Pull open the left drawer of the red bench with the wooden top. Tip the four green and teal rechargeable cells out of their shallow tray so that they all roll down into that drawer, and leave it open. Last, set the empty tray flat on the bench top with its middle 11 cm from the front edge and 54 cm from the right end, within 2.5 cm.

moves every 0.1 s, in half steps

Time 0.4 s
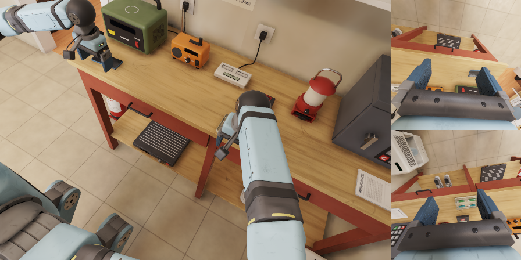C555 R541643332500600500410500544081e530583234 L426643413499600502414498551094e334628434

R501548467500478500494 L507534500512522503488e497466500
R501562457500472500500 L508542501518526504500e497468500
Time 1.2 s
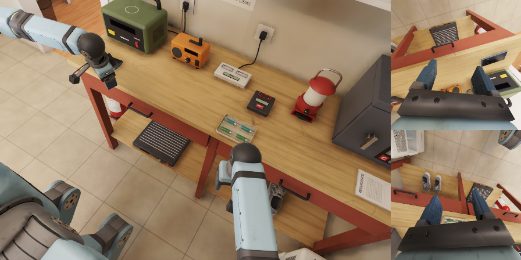C555 R542670315500600501400500503063e533617215 L430661413498596527440477576074e336621433

R498530477497486500500e488456487 L503522500507514502500
R500534473498484501493 L503526500510514503496
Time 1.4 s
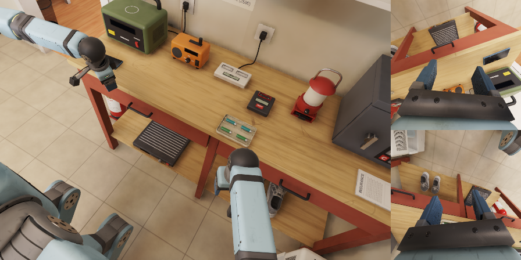C555 R541673312500600500400500497056e532613214 L430664414498595530444474579070e336621433

R503552463500476500500 L508536501515520504500
R503564460500468500494 L513544501516528505496
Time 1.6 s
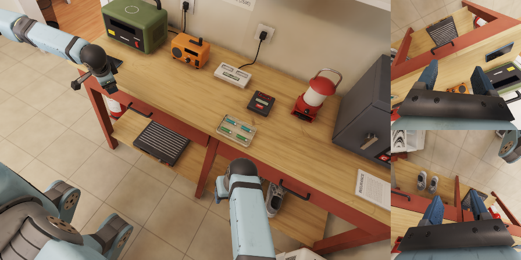C555 R542680308500600500401500487050e530607213 L431668414500593536452468582066e337622433

R503556478500466500500 L513548501518530504500
R507542502500468500494 L511548502519530506496
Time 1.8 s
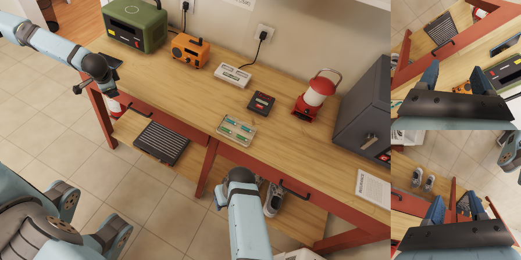C555 R542685306500600500404500474044e529605212 L432673414503591542462462584062e339624433

R511524534500470500500 L511546502518528507500
R513508558500474500493 L513542501516526505496
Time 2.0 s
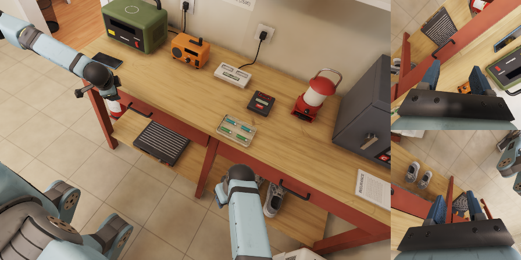C555 R543687311500600500407500463037e532614214 L434678414505588548472455585058e340625432

R514498567500478500500e523684538 L512540499515524504500
R514494569500478500500e514678557 L510538500515524504500e512500499
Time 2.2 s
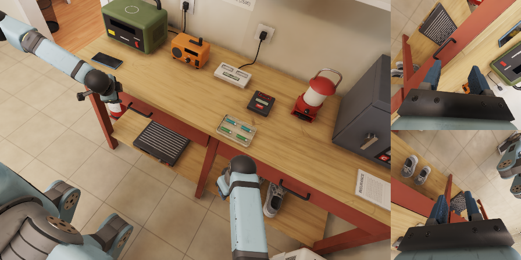C555 R545687318499600500411499455037e534633217 L435683414508585552481450584058e342626432

R513490578502476499494 L510536500515524504496
R514490587500474497500 L510540500515526504500
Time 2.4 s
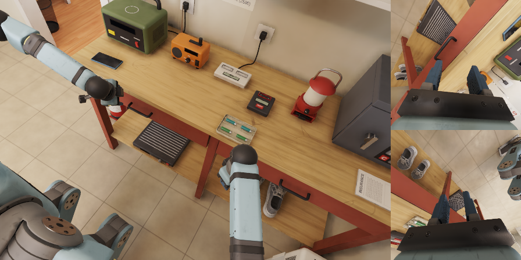C555 R547686327500600501415500447031e535650225 L436687414512582556489445583054e343625432

R516490595499472498494 L510548500516528505496
R516488603500472500500e513546615 L513550501519530506500
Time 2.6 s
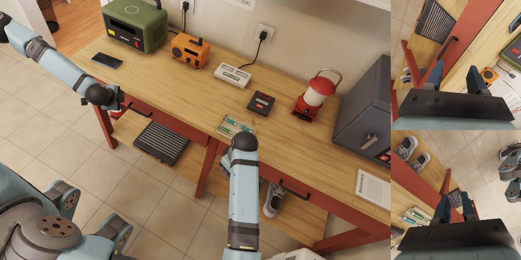C555 R548685337499600500422499438025e536661238 L438692414517578560500439579050e344627431

R516488603500470500493e515510608 L514548499519530506496
R516486600500470497500e513494602 L513548498519530506500
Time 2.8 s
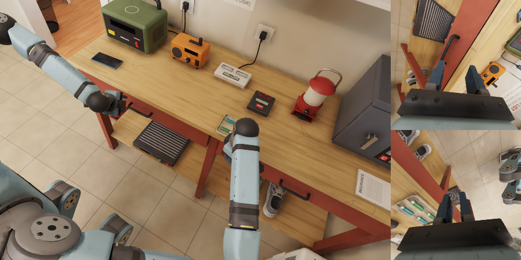C555 R550684349499600499429499429018e538662250 L439698414522574563510433574046e347628431

R518488599500470497496e508490598 L513548501518530504500
R518490599502470499500e501496599 L514550502518530504500
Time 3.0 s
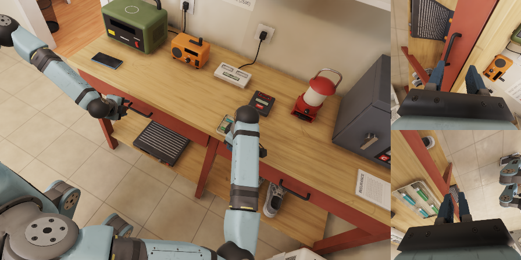C555 R552682360500600499438499422014e539662261 L441703414529570566519429567046e348629430

R517494594502472499500e494500596 L515552504516528505500
R517506580502478499500 L517554510514522505500
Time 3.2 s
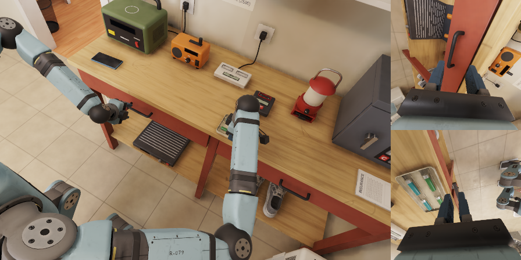C555 R554682367500600499445499417014e538662272 L442708414533567566526426562046e350631429

R514518562502484499500 L517552520510514503503
R509524536502490499500 L514542519506508501500e509520496
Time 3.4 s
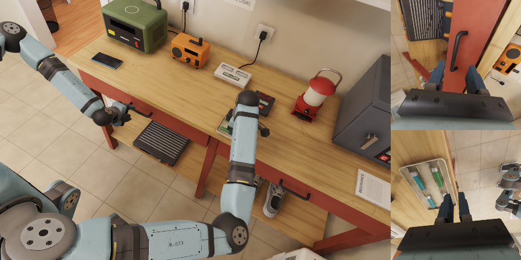C555 R555684376500600500451500413014e537662279 L444715417536565567531424557049e352634429

R506522515 L510528517e509512496
R504512505 L504512509500500500495
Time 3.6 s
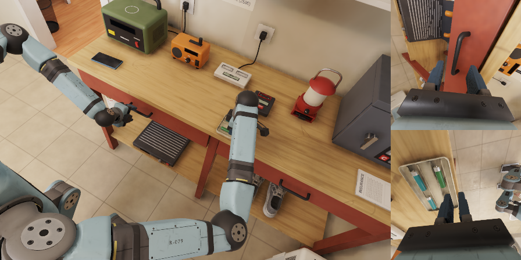C555 R556686376500600500452500412014e537663281 L445717418537564567531423556049e353636428

R501504502
hold
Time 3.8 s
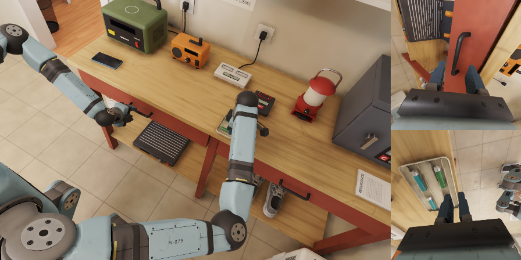C555 R556687377500600500452500412014e537663281 L445717419537564567531423556044e353636428

R502500499500500500500
hold
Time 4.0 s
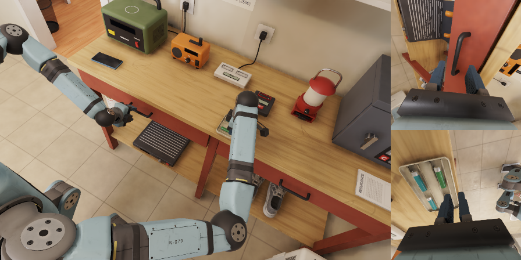C555 R556687377500600500452500412014e537663281 L445717419537564567531423556044e353636428

R500500500
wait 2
R500510500500500500497 L506508508500500500489
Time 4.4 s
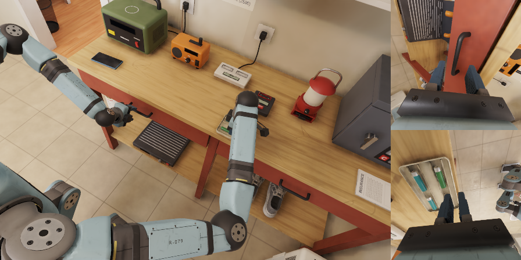C555 R556687377500600500452500412014e537663281 L445717419537564567531423556044e353636428

R500522500500500500496 L513518518500500500488
R500538500500500500506 L520528527
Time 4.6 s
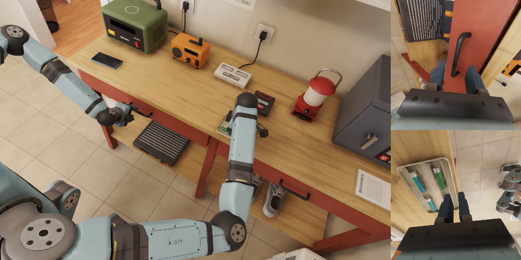C555 R556689377500600500452500412011e536664281 L447719421537564567531423556038e353637428

R500546500 L522534533
R500540500 L519534533
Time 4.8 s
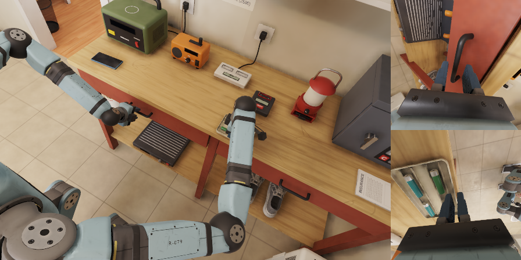C555 R556694377500600500452500412010e536666280 L449723424537564567531423556032e354640427

R500530500 L516528528e512512493
R500520500 L511518519
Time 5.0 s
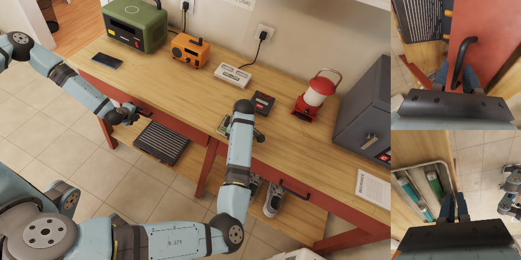C555 R556698377500600500452500412010e535667280 L451726427537564567531424556032e356642426

R500512500 L507510512
hold
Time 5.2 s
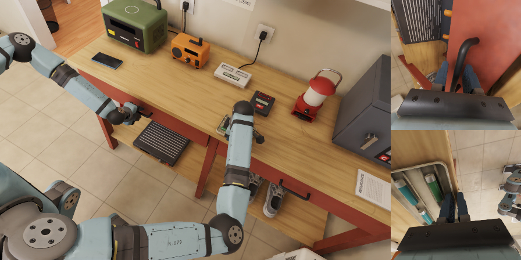C555 R556699377500600500452500412010e535667280 L452727429537564567531423556032e356642426

hold
R500500500500500500490 L500500500500500500468
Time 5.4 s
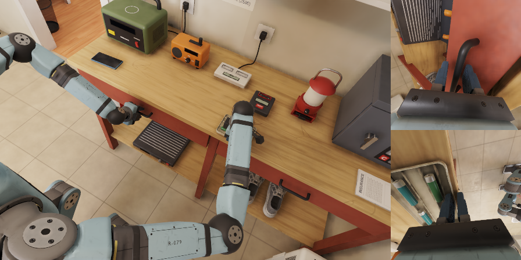C555 R556699377500600500452500412010e535668280 L452728429537564567531423556032e356642426

hold
R501500502
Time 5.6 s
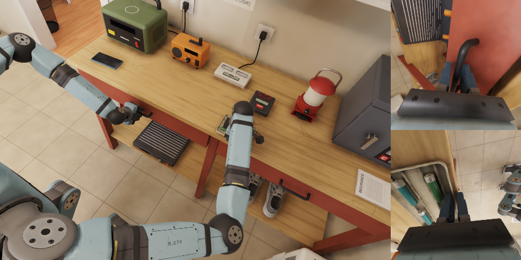C555 R556699377500600500452500412007e535668280 L452727429537564567531423556012e356642426

hold
hold
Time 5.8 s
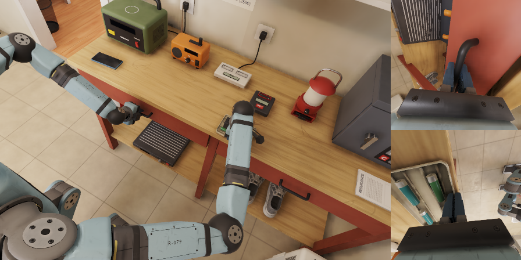C555 R556699377500600500452500412002e535668280 L452727429537564567531423557012e356642426

hold
L500502497
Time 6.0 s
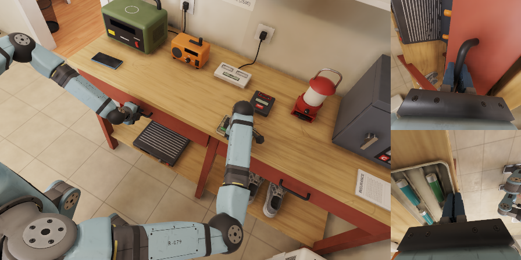C555 R556699377500600500452500412002e535668280 L452727429537564567530423557012e356642426

L494502489
L488502477497500502500
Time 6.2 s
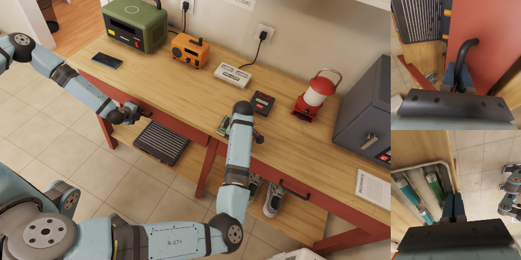C555 R556699377500600500452500412002e535668280 L452727429537564567530423557012e356642426

L477502455495500504500
L466502438491502504500
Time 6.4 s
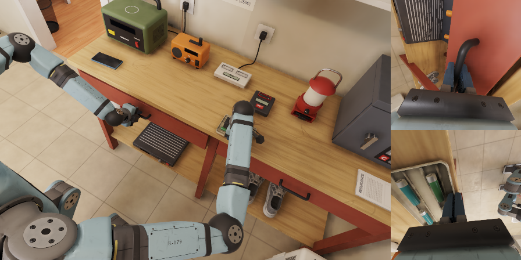C555 R556699377500600500452500412002e535668280 L450727425536565566531424558012e355643426

L460504422488502507500e491496504
L454504414488500507500e492498503
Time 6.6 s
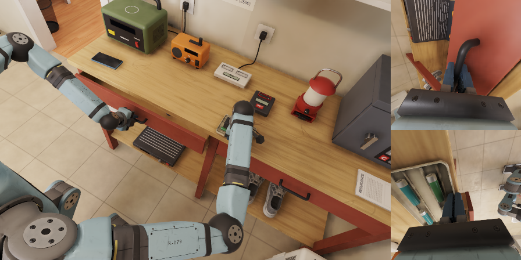C555 R556699377500600500452500412002e535667280 L446728417535569564532427560012e354642427

L452504408489500508500e494504502
L451504407486500508500e497508500
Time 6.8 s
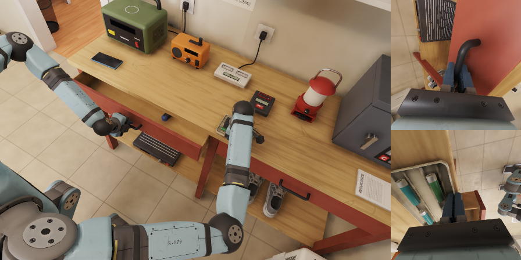C555 R556699377500600500452500412002e535667280 L440728408534572561534430563012e353643427

L451504407486502508500e497510500
L452504408486502508500e502514496
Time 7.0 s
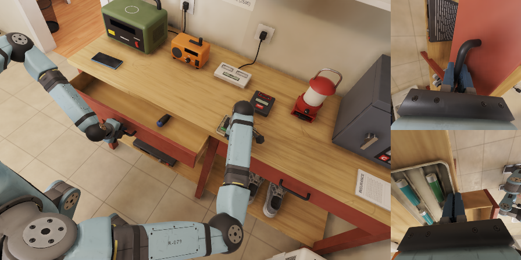C555 R556699377500600500452500412002e535667280 L435728398532575558536434566012e353644427

R499496498 L452504408486500508500e506514495
R499490498 L452504408486500508500e510518493
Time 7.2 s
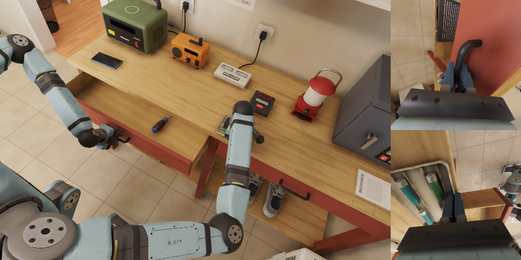C555 R556699377500600500452500412002e535667280 L430728389530578554537438569012e353645427

R498480497 L451506407486502508500e510520493
R498472497 L452506408486502508500
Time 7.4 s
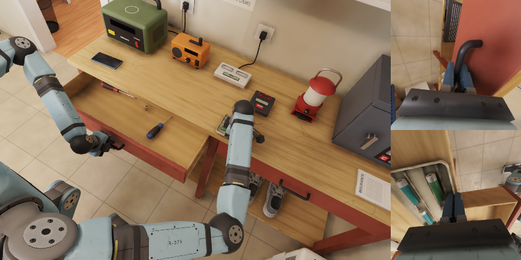C555 R556697377500600500452500412002e535667280 L425728380528581551538442572012e354647426

R498470494 L455506416486500508500
R496472495 L463506430490500507500
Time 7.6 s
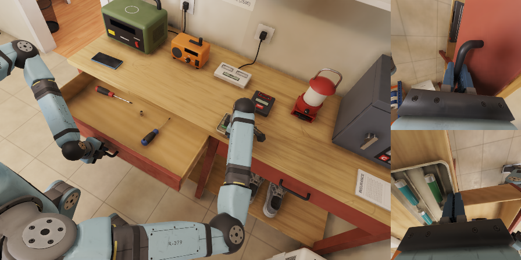C555 R555694376500600500452500412002e536666280 L420728371526584547540446574012e355650425

R498480497 L473504450494502505500
R499488498 L482504466494502505500
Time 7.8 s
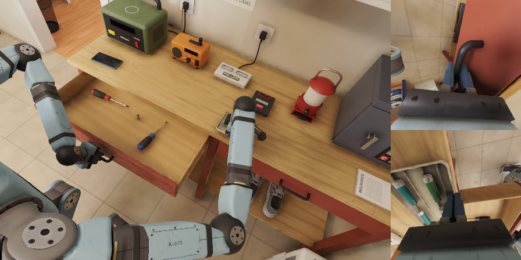C555 R555692376500600500452500412002e536665279 L417728366525585546540448575012e356652424

R500494500 L490504480
hold
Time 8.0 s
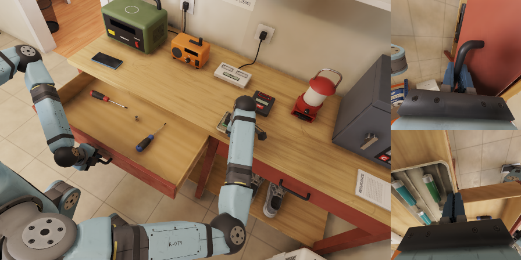C555 R555691376500600500452500412002e536665279 L416728364525586545541449576012e356653424

R500498500
hold
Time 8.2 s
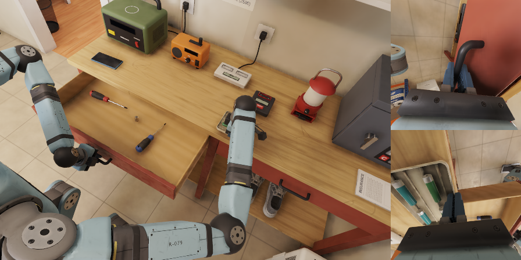C555 R555691376500600500452500412002e536665279 L416728364525586545541449576012e356653424

Re503492498
Re511472492
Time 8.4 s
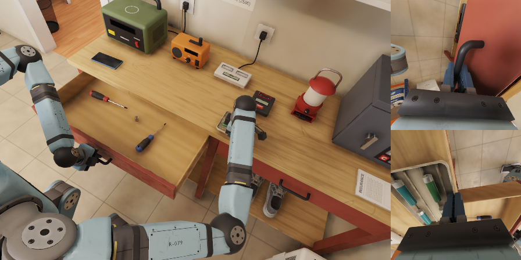C555 R555691376500600500452500412002e536664279 L416728364525586545541449576012e356653424

Re518454487
Re519446489
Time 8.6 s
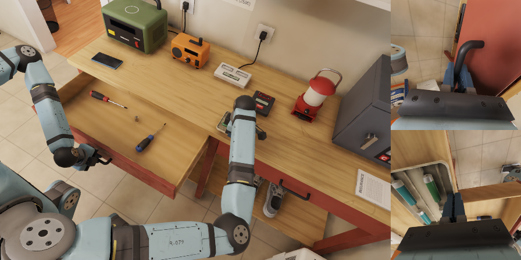C555 R555691376500600500452500412002e538659278 L416728364525586545541449576012e356653424

Re517444490
Re515444494
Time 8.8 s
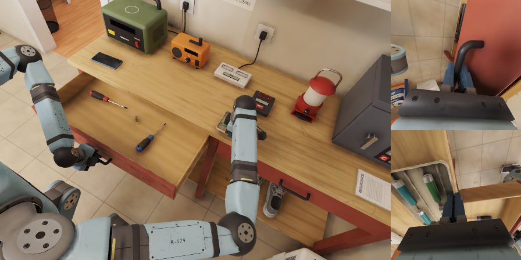C555 R555691376500600500452500412002e540653277 L416728364525586545541449576012e356653424

Re512448493
Re510448497
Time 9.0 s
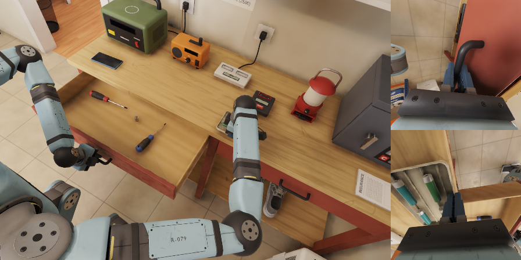C555 R555691376500600500452500412002e542647277 L416728364525586545541449576012e356653424

Re509446498
R500498500e507448502
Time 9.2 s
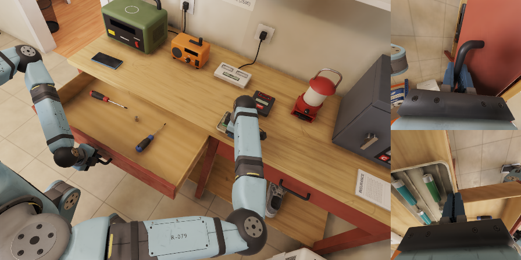C555 R555691376500600500452500412002e543642277 L416728364525586545541449576012e356653424

Re504452499
Re504450505
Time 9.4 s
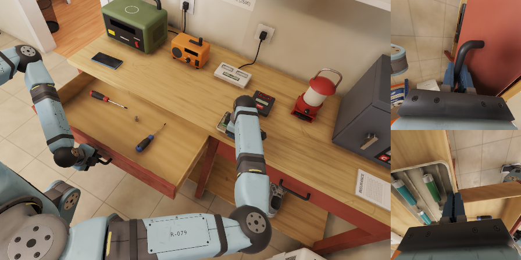C555 R555691376500600500452500412002e543636277 L416728364524586544541449576012e356653424

Re502446503
R500498500e500448507 Le502502499
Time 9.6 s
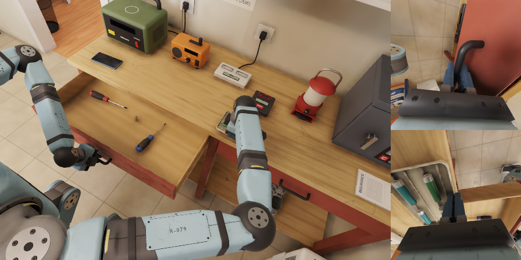C555 R555691376500600500452500412002e543630277 L416728364524586544541449576012e356653424

Re498450507
Re497448512
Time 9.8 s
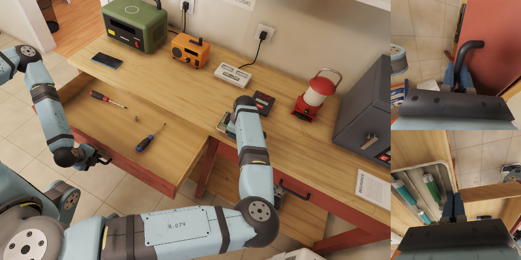C555 R555691376500600500452500412002e543625278 L416728364524586544541449576012e356653424

Re496456508
R502498499
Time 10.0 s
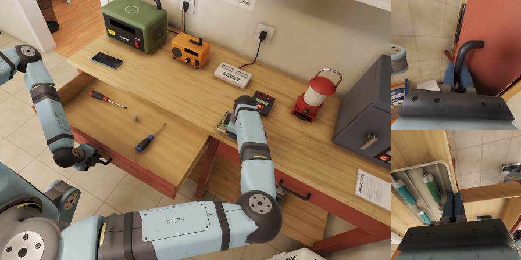C555 R555691376500600500452500412002e543620280 L416728364524586544541449576012e356653424

hold
hold
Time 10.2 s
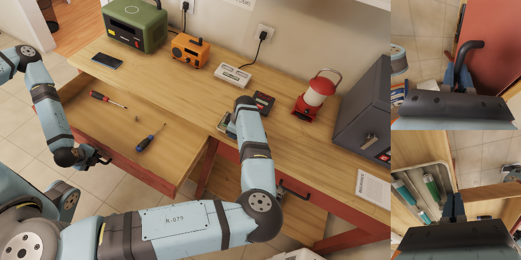C555 R555691376500600500452500412002e543620280 L416728364524586544541449576012e356653424

hold
L500500500500500500500
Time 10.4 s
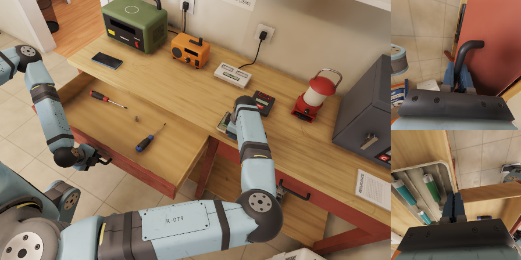C555 R555691376500600500452500412002e543620280 L416728364524586544541449576012e356653424

hold
hold
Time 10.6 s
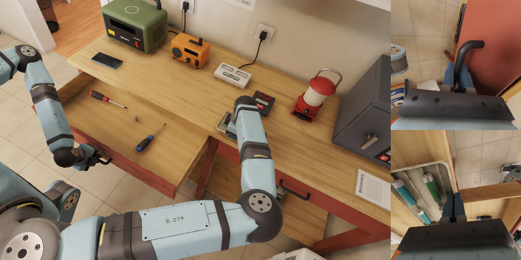C555 R555691376500600500452500412002e543620280 L416728364524586544541449576012e356653424

hold
R482498503500504500500 L500500500500500500518
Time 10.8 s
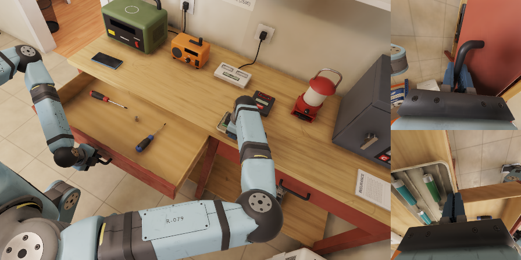C555 R555691376500600500452500412002e543620280 L416728364524586544541449576012e356653424

R462498506500508500500
R434496511502514499500
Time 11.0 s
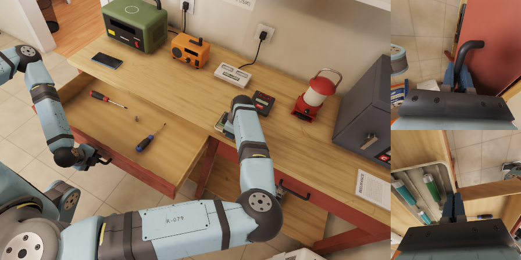C555 R551691376500600500449500414002e543619280 L416728364524586544541449576018e356653424

R410496516503520500500e496488515
R397494519501522502500
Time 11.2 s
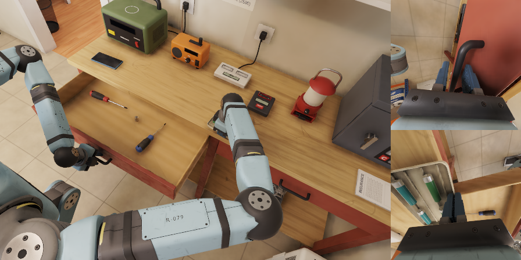C555 R542691378500600500443501418002e542618281 L416728364524586544541449576030e356653424

R395494520500524500500 L499498498
R394494521500524500500 L498496494
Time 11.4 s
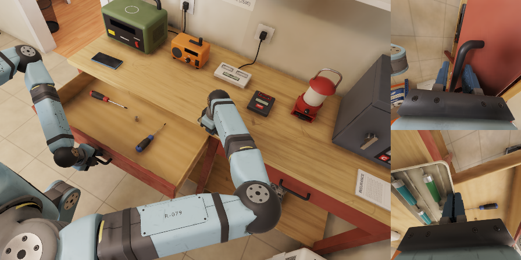C555 R530690380501600500435501424002e541617284 L416728364524586544541449576030e356653424

R393496520501522502500e488488541 L494490489498502501505
R393496520501522502500e484484549 L486478488
